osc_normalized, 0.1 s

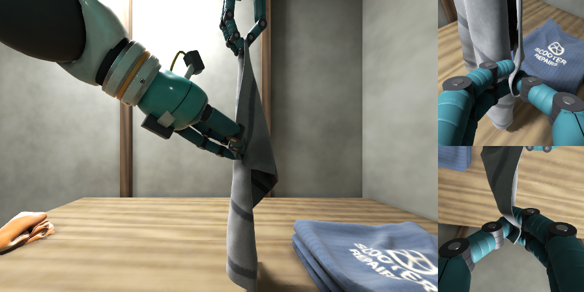R 497 -46 1316, 24 4 -97, -20 98 -1, 0, tips 0 -5 146, 12 1 147, -12 4 147. L 439 -25 1108, 55 -70 -46, -78 -62 1, 0, tips 0 8 147, 12 -4 148, -12 -4 148. Base. Head 0 0. Camera 198 0 1110, 100 0 0, 0 -100 0

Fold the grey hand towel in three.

[0.000, 0.000, 0.000, 0.000, 0.000, 0.000, 1.00, 0.000, 0.000, 0.000, 0.000, 0.000, 0.000, 0.000, 0.000, 0.000, -0.006, 0.006, 0.001, 0.000, 0.000, 0.000, 1.00, 0.000, 0.000, 0.000, 0.000, 0.000, 0.000, 0.000, 0.000, 0.000, 0.000, 0.000, 0.000, 0.000, 0.000]
